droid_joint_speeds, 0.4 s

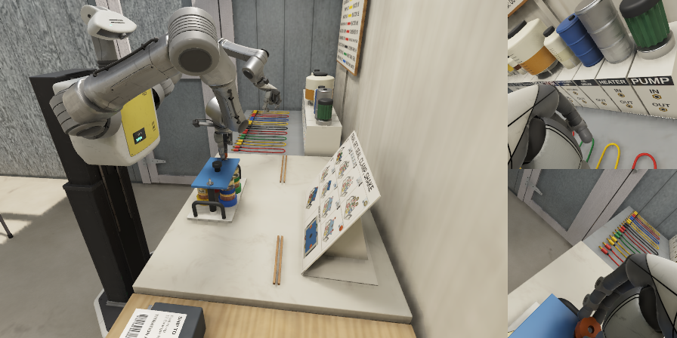R joints 115 34 -120 117 -41 7 138, 384 96 144, 1 0 -100, -15 99 0, 19, tips 15 30 134, 27 62 135, 8 67 135, -11 46 60. L joints 106 97 -108 110 -111 72 -94, 548 484 219, -1 0 -100, -67 -74 1, 19, tips 16 -26 123, 17 -76 123, 7 -47 80, -11 -43 71. Torso joints 701. Base. Camera 649 -870 583, -13 88 -46, 99 13 -2

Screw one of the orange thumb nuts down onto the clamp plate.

[0.69, -0.56, -0.42, 0.81, 2.10, -1.75, 0.35, 0.96, 0.000, 0.000, 0.003, 0.001, 0.005, 0.003, 0.000, 0.005, 0.002, 0.000, 0.000, 0.000, 0.00, -0.01, 0.00, 0.01, -0.01, 0.00, 0.01, 0.81, 0.000, 0.000, 0.000, 0.000, 0.000, 0.000, 0.000, 0.000, 0.000, 0.000, 0.000, 0.000, 0.003, 0.000, 0.000, 0.000]
